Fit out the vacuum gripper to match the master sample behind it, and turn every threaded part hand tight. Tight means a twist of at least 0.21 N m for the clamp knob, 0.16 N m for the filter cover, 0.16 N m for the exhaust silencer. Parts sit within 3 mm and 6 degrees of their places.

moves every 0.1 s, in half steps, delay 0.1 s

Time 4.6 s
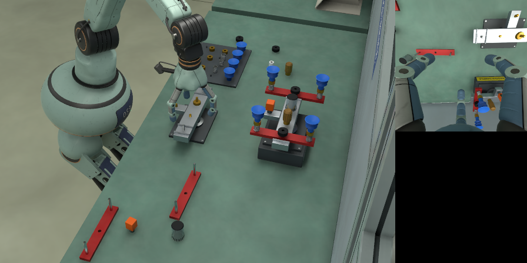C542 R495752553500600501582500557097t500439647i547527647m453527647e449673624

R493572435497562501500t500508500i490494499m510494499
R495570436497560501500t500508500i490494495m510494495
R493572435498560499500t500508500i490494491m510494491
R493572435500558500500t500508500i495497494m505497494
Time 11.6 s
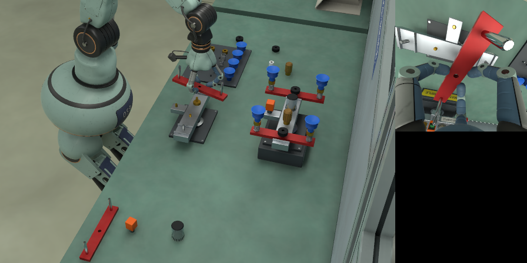C542 R503773612499600500553501585034t500469633i518511632m480512632e440663649

hold
R501500507500498500500
R506508544500486500500
R511514578500476500500
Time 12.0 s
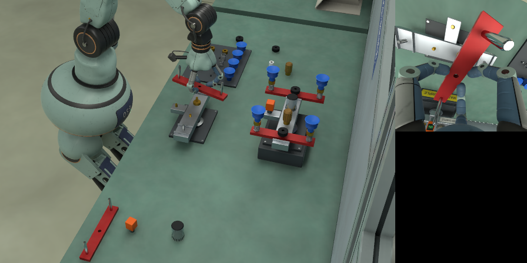C542 R503774616499600500549500587034t500469633i518511632m480512632e440663650

R509520582500474500500
R508524567501476498500
R505524543503482499500
R502520522502488501500
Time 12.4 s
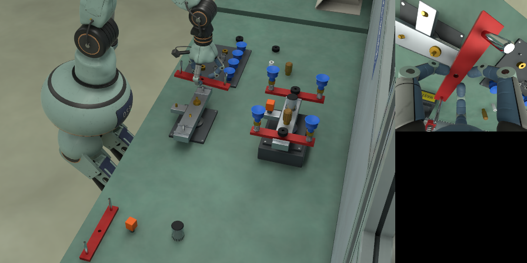C542 R505779630500600500533500594034t500469633i518511632m479512632e440663652

R501514507500492500500
R502508501
hold
R498500499
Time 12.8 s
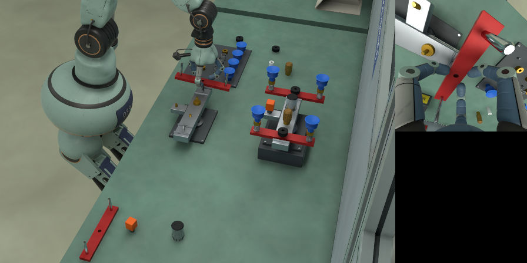C542 R505781631499600500530500596034t500469633i518511632m479512632e441663651

hold
R500500500
hold
hold
R502502501499504493500
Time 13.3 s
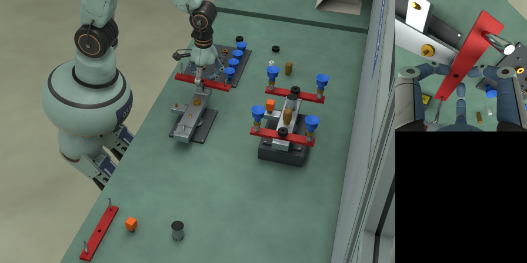C542 R505781631500600500530500596034t500469633i518511632m479512632e441663651

R502506501499506488500
R500510500499504493500
R500512500
R502512501
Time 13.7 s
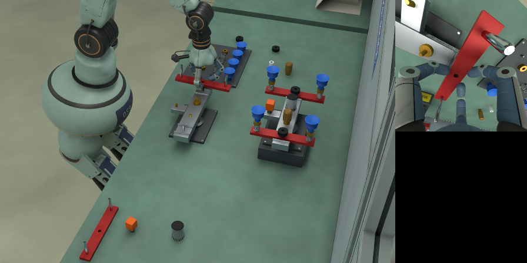C542 R505783631505600500532499595034t500469633i518511632m479512632e440663652

R500510500
hold
R500502500
hold
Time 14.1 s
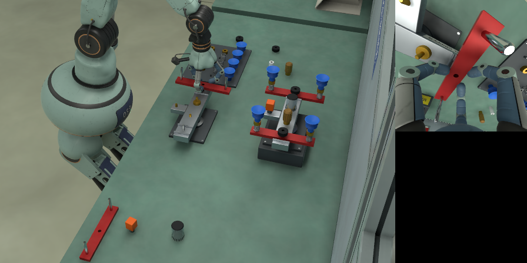C542 R506785631505600499532499595034t500469633i518511632m479512632e442663651

hold
hold
R500504500
R500510500
R500512500
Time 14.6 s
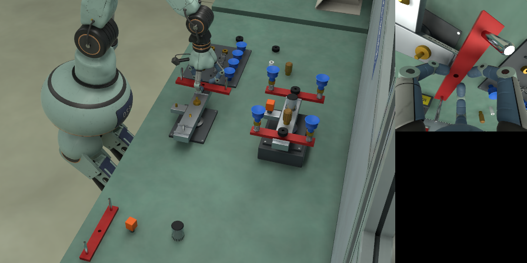C542 R506786631505600499532499595034t500469633i518511632m479512632e443664651

R500510500
R500506500
R500504500
hold
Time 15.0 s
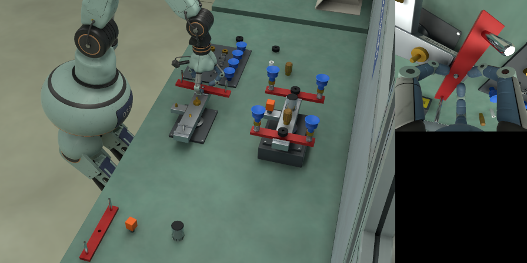C542 R506788631505600499532499595034t500469633i518510632m479512632e444664650

hold
hold
Rt500502499i499498499m500498499
R500496500t500500499i499500500m501500500
R500490500t500498503i502501500m498501500
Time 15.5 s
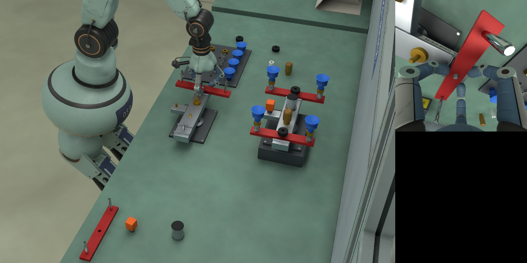C542 R506788631505600499532499595034t500469633i518511632m479512632e444664651

R498480499t500495506i504502500m496502500
R497464496500502500500i511506502m492504503
R493454487500504500500t500499501m493504503
R478458459500510500500t500502497
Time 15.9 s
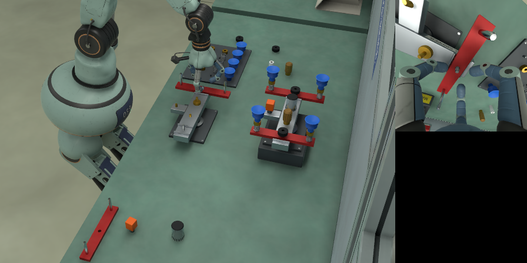C542 R505781630505600499534499594048t500464638i526515634m473515634e439662652

R463468429502516501500m497502501
R453480408502520501500
R447488398499524502500
R444492392499528502500
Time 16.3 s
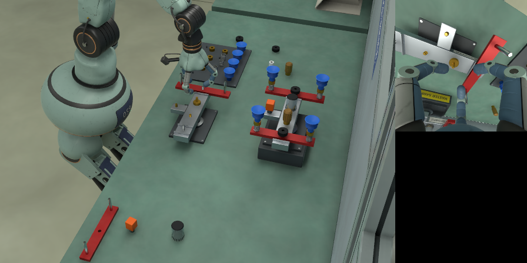C542 R497776614505600500545498589050t500467635i529517634m471517635e435661652

R442498391501530503500
R441502388501532503500
R441504388499536502500
R443506389499538502500
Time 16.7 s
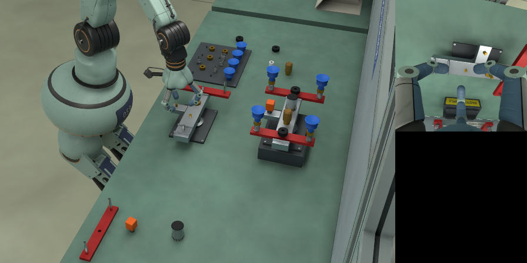C542 R483775587504600500567497574051t500467635i529517634m471517635e438663644

R441506388501538503500
R443506389500540504500
R443508389498542504500
R444510392499542502500
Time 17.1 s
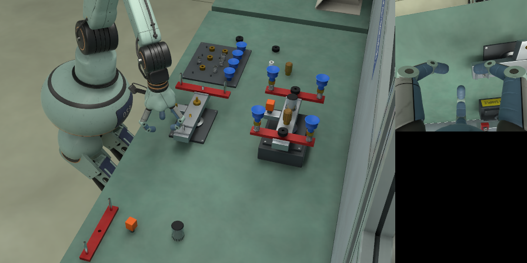C542 R472776565503600501584497554051t500467635i529517634m471517635e441666634

R443510389499542502500
R443512389498540504500
R443512389498540504500
R443512389499540502500
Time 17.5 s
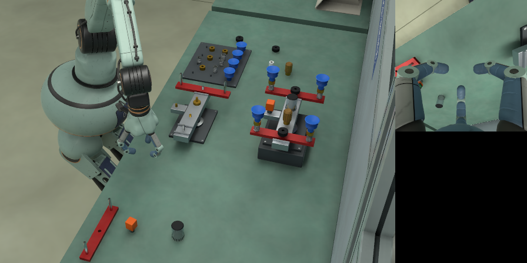C542 R460778541502600500597498525051t500467635i529517634m471517635e441673617

R441514388499538502500
R443516389499536502500
R445518390499534502500
R445518390499530502500
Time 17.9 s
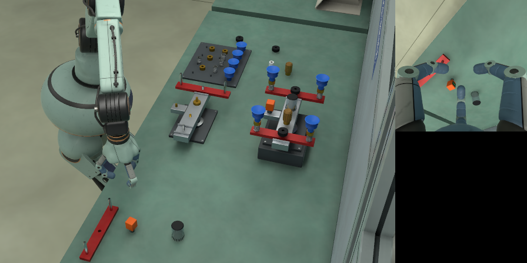C542 R446781513501600501600499494051t500467635i529517634m471517635e436689594

R447518394499528502500
R452518410497526501500
R463516429497522501500
R478514452497516501500
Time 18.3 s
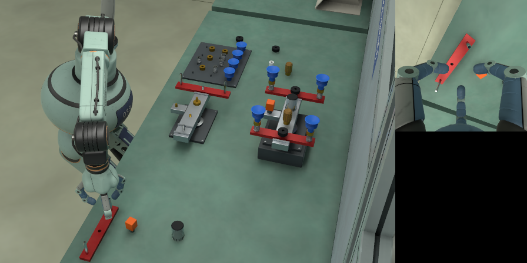C542 R436785493500600501597500475051t500467635i529517634m471517635e430708578

R487514473497512501500
R493510487
R497506496
R500504500500500500500
